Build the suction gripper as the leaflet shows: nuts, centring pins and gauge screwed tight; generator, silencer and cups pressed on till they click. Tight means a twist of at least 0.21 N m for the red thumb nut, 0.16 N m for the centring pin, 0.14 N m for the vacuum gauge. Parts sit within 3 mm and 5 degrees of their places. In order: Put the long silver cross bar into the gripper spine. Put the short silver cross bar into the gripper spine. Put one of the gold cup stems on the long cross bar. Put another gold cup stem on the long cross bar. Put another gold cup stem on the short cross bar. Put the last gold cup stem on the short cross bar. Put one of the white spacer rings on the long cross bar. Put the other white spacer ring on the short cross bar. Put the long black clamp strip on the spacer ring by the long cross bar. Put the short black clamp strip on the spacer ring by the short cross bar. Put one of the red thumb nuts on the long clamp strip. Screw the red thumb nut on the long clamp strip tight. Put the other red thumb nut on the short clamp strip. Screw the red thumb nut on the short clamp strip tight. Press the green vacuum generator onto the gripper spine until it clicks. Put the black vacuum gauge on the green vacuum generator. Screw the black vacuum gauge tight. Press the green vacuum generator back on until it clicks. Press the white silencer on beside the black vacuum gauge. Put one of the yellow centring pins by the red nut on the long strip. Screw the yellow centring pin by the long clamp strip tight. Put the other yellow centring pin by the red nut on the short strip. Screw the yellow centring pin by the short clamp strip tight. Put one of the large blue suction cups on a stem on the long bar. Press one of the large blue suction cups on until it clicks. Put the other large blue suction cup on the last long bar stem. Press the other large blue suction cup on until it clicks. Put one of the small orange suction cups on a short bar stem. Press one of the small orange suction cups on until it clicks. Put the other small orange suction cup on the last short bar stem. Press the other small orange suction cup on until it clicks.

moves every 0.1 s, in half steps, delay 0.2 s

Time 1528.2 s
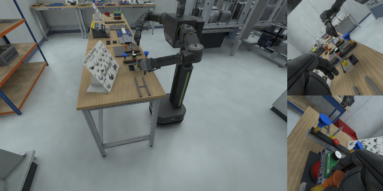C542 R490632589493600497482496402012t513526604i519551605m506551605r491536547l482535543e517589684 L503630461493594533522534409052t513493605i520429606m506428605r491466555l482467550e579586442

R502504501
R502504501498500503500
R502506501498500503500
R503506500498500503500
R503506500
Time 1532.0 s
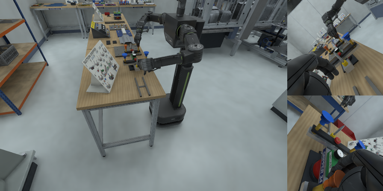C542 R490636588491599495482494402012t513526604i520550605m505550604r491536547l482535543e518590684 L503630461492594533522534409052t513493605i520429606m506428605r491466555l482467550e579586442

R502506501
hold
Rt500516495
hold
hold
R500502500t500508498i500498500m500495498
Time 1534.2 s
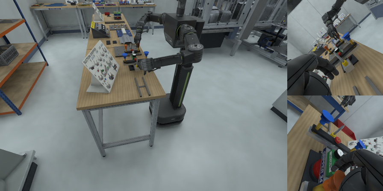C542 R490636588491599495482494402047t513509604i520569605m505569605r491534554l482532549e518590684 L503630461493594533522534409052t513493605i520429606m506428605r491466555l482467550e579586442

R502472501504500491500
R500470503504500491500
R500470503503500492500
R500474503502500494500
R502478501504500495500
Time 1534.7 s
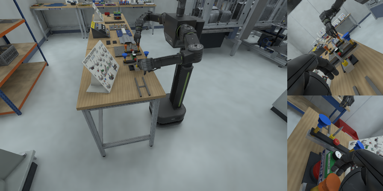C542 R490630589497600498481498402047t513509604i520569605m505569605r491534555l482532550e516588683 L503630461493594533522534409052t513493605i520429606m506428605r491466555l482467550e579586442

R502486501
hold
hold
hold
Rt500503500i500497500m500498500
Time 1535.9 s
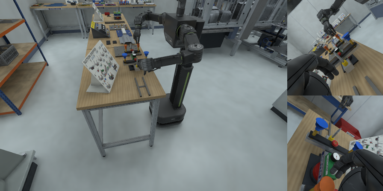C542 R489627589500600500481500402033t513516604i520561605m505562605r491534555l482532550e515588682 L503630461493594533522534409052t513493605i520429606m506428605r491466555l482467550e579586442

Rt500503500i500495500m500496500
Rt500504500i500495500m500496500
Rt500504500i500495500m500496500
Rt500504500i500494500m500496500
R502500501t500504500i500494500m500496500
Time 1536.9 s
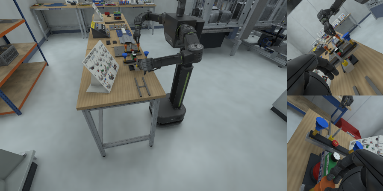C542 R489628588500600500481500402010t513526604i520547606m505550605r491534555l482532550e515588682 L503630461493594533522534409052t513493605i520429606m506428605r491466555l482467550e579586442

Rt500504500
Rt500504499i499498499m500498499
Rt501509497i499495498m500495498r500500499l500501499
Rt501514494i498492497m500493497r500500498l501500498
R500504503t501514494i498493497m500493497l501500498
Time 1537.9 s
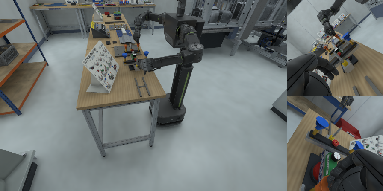C542 R489628588500600500481500402000t513537602i519543604m506542603r491534552l483533547e515588682 L503630461492594533522534409052t513493605i520429606m506428605r491466555l482467550e579586442

R501510506t501510497i499496499m499496498r500500498l500501499
Rt502512495i499495498m499494497l500500498
R502510504r500500498
Rt502510496i499496499m500496498r500500498l500500498
R499512504t502509497i499497499r500500498
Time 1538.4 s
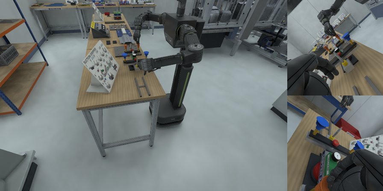C542 R489629588500600500481500402000t513537602i519542603m504542603r491534552l482533547e515588682 L503630461492594533522534409052t513493605i520429606m506428605r491466555l482467550e579586442

Rr500500498l501501498
Rt500494502i501504501m501505502r500500504l500500504
Ri502505502
R502508504t500495502
R502510504t500495502i501505502
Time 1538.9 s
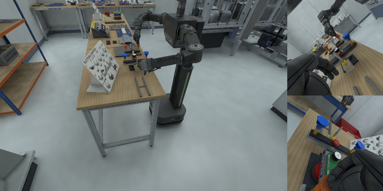C542 R489630588500600500481500402000t513537602i519544604m505544604r491534552l482533547e515589682 L503630461492594533522534409052t513493605i520429606m506428605r491466555l482467550e579586442

Rt500495502i501505502r500500501
Rt500494502m500502501
R500512503t500493502i501506502
Rt500492503m500502502
hold
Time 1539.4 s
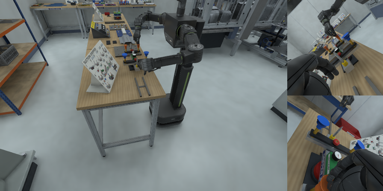C542 R489630588500600500481500402000t513536603i520544605m505546604r491534555l482533550e515589682 L503630461492594533522534409052t513493605i520429606m506428605r491466555l482467550e579586442

Rt500491503i502507503
R500512503t500490503i502507503m500503502
Rt500489502i502507502
Rt500489502i502508502
Ri502509502m500503501
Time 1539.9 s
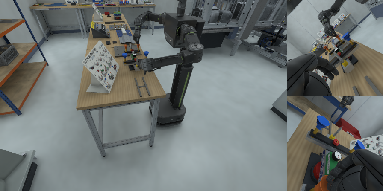C542 R489630588500600500481500402000t513535604i520544606m505546605r491534555l482533550e515589682 L503630461492594533522534409052t513493605i520429606m506428605r491466555l482467550e579586442

Rt500490502
Rm500503501
Ri501507501m500503501
Rt499492502i501507501
hold
Rt499493501
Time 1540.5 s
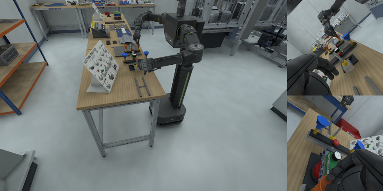C542 R489629588500600500481500402004t513531605i520548606m505547606r491534555l482533550e515589682 L503630461492594533522534409052t513493605i520429606m506428605r491466555l482467550e579586442

Ri501504501
Rt499494501
Ri501503501m501501500
hold
R502512504t499495501
R502508504t498496501i500502501
R500502503
R500494503i500501501m500500501
R502484504t499497501m500499500
R502476504
R503472502t501504499i500497499m499499499
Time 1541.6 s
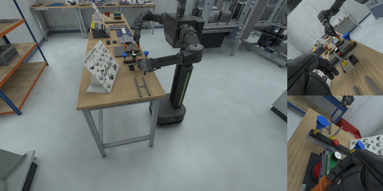C542 R489629588500600500481500402008t512528606i520550607m506548606r491534555l482533550e515588682 L503630461493594533522534409052t513493605i520429606m506428605r491466555l482467550e579587442

Rt501505499
hold
hold
hold
R498490513t500497499i500503499m500503500
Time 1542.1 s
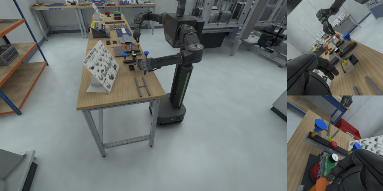C542 R489625588500600500481500402002t512532605i520547606m505547605r491534555l482533550e515587682 L503630461492594533522534409052t513493605i520429606m506428605r491466555l482467550e579586442

R492480527t500491499i500509499m500509500
R485468546t500486500i500514500m500514501
R480462563t500482500i500518500m500517500
R474466581t500481500i500518500m500518500
R470474593t500481500i500518500m500518500
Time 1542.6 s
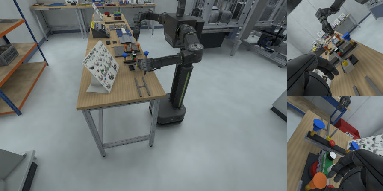C542 R487621595500600500481500402027t512520605i520560605m505560606r491534555l482533550e519585685 L503630461493594533522534409052t513493605i520429606m506428605r491466555l482467550e579586442

R466486602t500481500i500518500m500518500
R465492606t500482499i499515500m500518500
R467496610501502498500t500487498i499510499
R469496614501504498500i500506499m500507500
R470498617501506498500
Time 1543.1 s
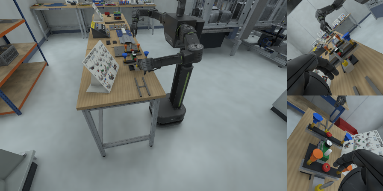C542 R479617616500600499481499402080t512492604i520586605m505587606r491534555l482533550e533583692 L503630461493594533522534409052t513493605i520429606m506428605r491466555l482467550e579586442

R467498618500506500500m500501500
R470500610502506501500
R473500600502506501500
R480500577503506500500
R485500556
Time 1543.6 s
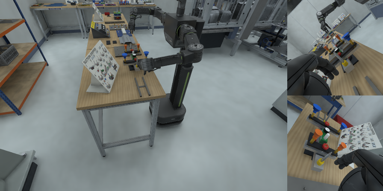C542 R473617640500600499477499403080t512489603i520589604m505589606r491534555l482533550e542581695 L503630461492594533522534409052t513493605i520429606m506428605r491466555l482467550e579586442

R492500531
hold
hold
hold
hold
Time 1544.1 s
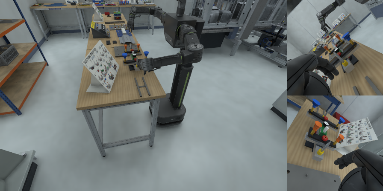C542 R470617648501600500476500403080t512489603i520589604m505589606r491534555l482533550e542581695 L503630461493594533522534409052t513493605i520429606m506428605r491466555l482467550e579586442

hold
hold
R503498500
hold
hold
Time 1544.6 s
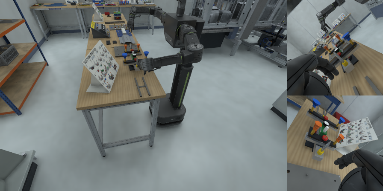C542 R470617648501600500475500403080t512489603i520589604m505589606r491534555l482533550e542581695 L503630461493594533522534409052t513493605i520429606m506428605r491466555l482467550e579586442

hold
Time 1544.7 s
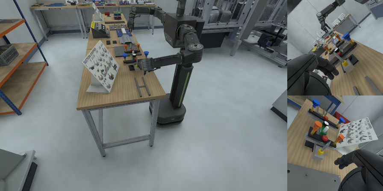C542 R470617647501600500475500403080t512489603i520589604m505589606r491534555l482533550e542581695 L503630461493594533522534409052t513493605i520429606m506428605r491466555l482467550e579586442

hold
hold
R503500500
hold
hold
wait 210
done
